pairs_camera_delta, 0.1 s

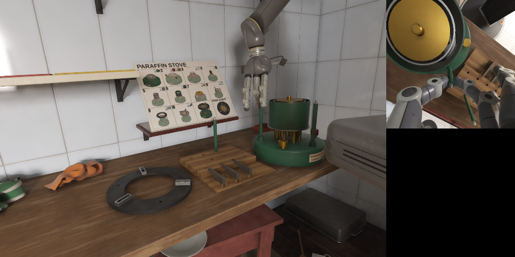R 268 -104 842, 14 97 18, -51 23 -83, 7, tips 0 -16 175, 30 95 176, 0 14 177, -30 94 176. Base. Camera 355, -6 -97 -25

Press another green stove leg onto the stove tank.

position x=+0 y=+3 z=+1 grip=-7 thumb thumb_x=+0 thumb_y=+19 thumb_z=-9 index index_x=+0 index_y=+0 index_z=+0 middle middle_x=+0 middle_y=-30 middle_z=-15 ring ring_x=+0 ring_y=+0 ring_z=+0 | base forward=+0 left=+0 turn_left=+0.0
